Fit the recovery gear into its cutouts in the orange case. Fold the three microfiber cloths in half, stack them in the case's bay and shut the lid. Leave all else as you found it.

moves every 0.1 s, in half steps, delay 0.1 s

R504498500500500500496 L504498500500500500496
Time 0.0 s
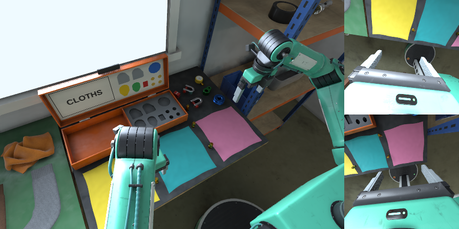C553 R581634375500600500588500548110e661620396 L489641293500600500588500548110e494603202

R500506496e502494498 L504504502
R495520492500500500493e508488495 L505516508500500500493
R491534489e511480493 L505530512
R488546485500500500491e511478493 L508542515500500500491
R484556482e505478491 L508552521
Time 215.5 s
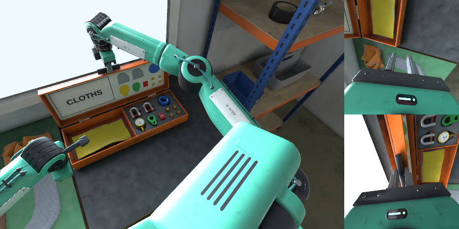C553 R438646416492599513549516414018e526605367 L419671315486595526548530417030e374634226

hold
R504498498500500500497
hold
hold
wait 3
R505496493
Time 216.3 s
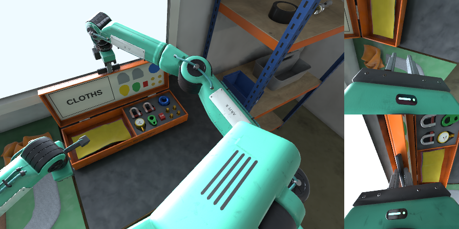C553 R438646416492599513550515414015e525605366 L419671315486595526548530417030e374634226

R507496489
R510494483
R512494479
R515494472
R519494468502502502497
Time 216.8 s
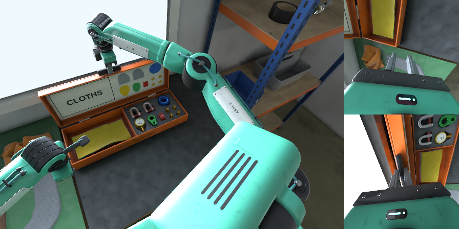C553 R440646413492599513550515415014e529603369 L419671315486595526548530417030e374634226

R521494466
R524496461
R524498459502500502497
R524500459504500504500
R522502461509500507500
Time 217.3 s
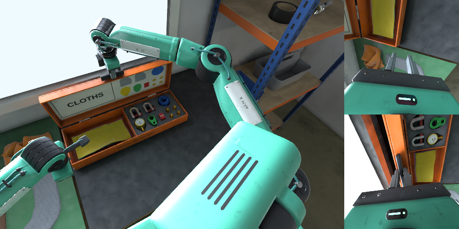C553 R445645404492598515549518415011e541598374 L419671315486595526548530417030e374634226

R522504460513500509497
R522506460515500508500
R522506461515502510500e537478504
R522506461515502510500
R522508461517500510500
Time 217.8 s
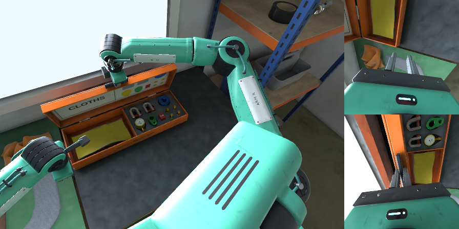C553 R451647394484595529547533418010e553592376 L419671315486596526548530417030e374634226

R522508463517500512500
R522510463515500512500
R524514463515500510500
R524516461515500510500
R522518463517500510500
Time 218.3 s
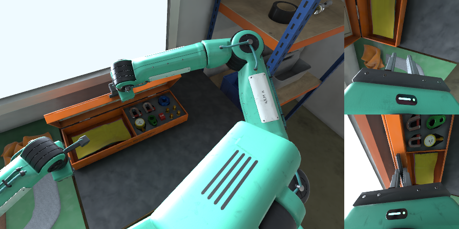C553 R456651385474585546543553426010e561587376 L419671315486596526548530417030e374634226

R518518464517500512500
R519518466517500512500
R519520468517500510500e491494495
R519522468517500510500e485496494
R519524468517500510500
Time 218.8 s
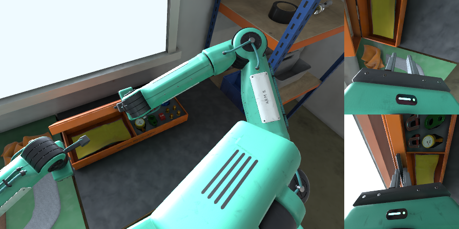C553 R461657376465571561536570438010e561584375 L419671315486596526548530417030e374634226

R517526470517500510500
R517526470517500510500
R517528472517500510500
R517530474517500510509
R515530474515500508500
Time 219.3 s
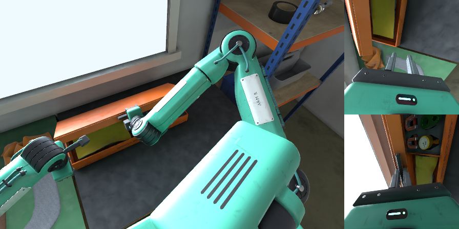C553 R465665369458554573527584453010e554587374 L419671315486596526548530417030e374634226

R516532478515500508500e455524493
R514536482515502508500
R512536483515502508500
R510536483511500507500
R508536485507500505500
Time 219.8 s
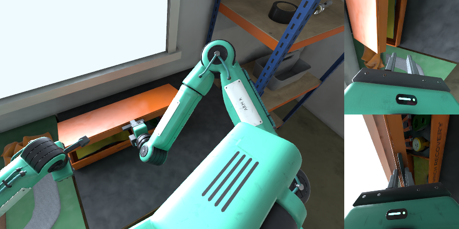C553 R469675363454539580519592466019e541594372 L419671315486595526548530417030e374634226

R509536487504500504500
R507534489
R507532491
R505530491
R505528493
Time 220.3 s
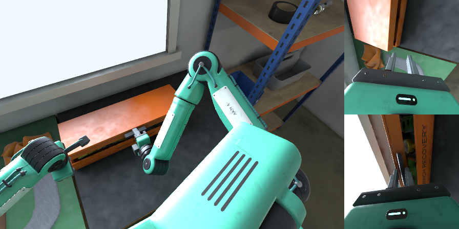C553 R470685360453534581517594470019e534604372 L419671315486595526548530417030e374634226

R505524493
R506520495
R504518498
R504516498
R504512498
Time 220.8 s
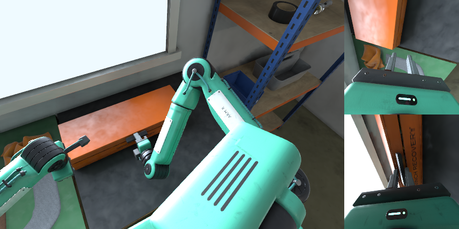C553 R471692359453535581517594470020e531610372 L419671315486595526548530417030e374634226

R504510498e491504495
R504506500e493502495
R504506500
hold
hold
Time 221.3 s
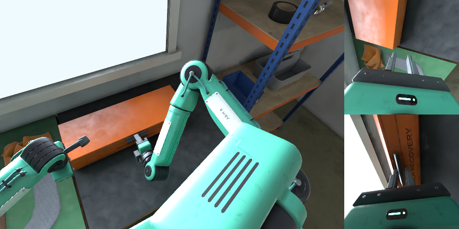C553 R471694358453533582516594471020e529611371 L419671315486595526548530417030e374634226

R506504495498500498507
R507500493 L502498500500500500505
R509494487 L504494498
R512488481500500500504 L505490493500500500505
R517486472500500500500 L505488491
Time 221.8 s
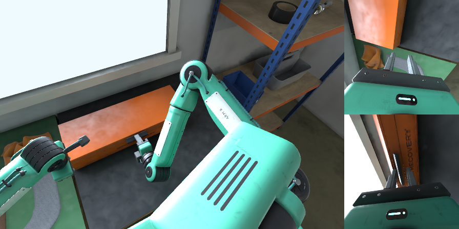C553 R472694357453534581517594470031e529611371 L419670315486596526548529417037e374634226

R521486466498500498506 L505488491500500500505
R524484461494500497500e488480485 L507486491
R526478461491500495512e490458481 L507486489500500500506
R528470465485500492500e514454495 L507484487
R531466469477502488508e539456512 L507484489500500502506
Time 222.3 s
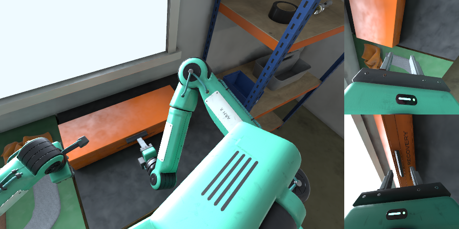C553 R477690348454539580519592467049e527606368 L420668312486596526548529417048e374632225

R530460475474502487500 L507484491
R524458481476500484506 L507484491500500500505
R520454484476500486500 L505484489
R517454486476500486504 L505484487500500500506
R517452490476500486500 L507484487
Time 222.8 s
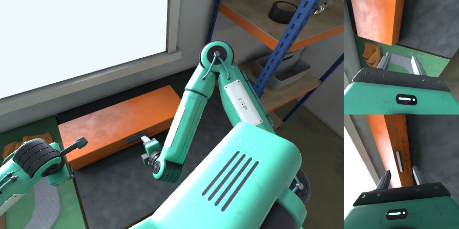C553 R484678341462563567531578445067e541594372 L421663309486595526548530417065e374631224

R517450494477500488500 L509484489500500500503
R515456494479500490500 L507486491
R512462497481500490500 L505488491
R508472497487500491500 L503490494
R506480497491500495506e522488500 L504494496
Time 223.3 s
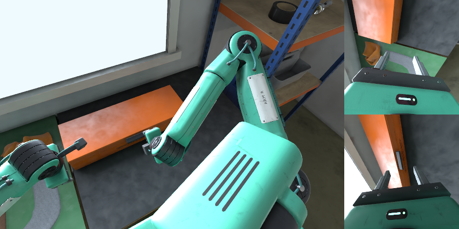C553 R488666340469579553539561431067e558588376 L422660307486595526548530417068e374630222

R504490498
R504496500500500500497 L504498498500500500505
hold
L502498500
L502498500500500500497
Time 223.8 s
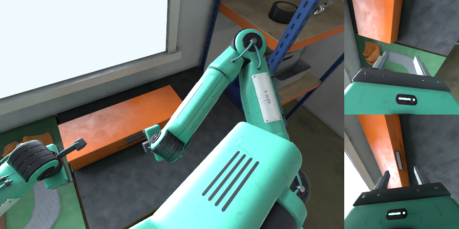C553 R488665339471581551540559430070e561586376 L422660306486595526548530417073e374630222

hold
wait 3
R500500500 L504498500
hold
L504498500
hold
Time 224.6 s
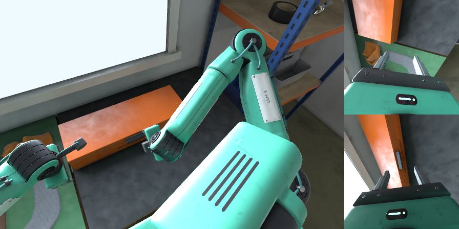C553 R488665339471581551540559430070e561586376 L422660307486595526548530417070e374630222

hold
hold
hold
hold
hold
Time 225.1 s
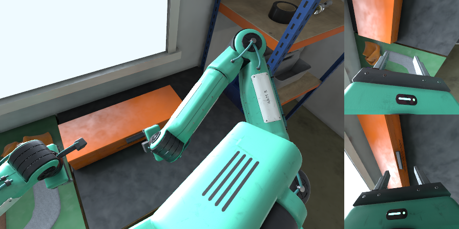C553 R488665339471581551540559430070e561586376 L422660307486595526548530417070e374630222

hold
hold
hold
hold
hold
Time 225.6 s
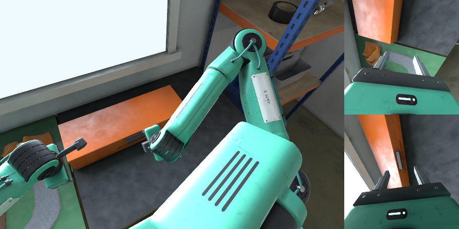C553 R488665339471581551540559430070e561586376 L422660307486595526548530417070e374630222

done
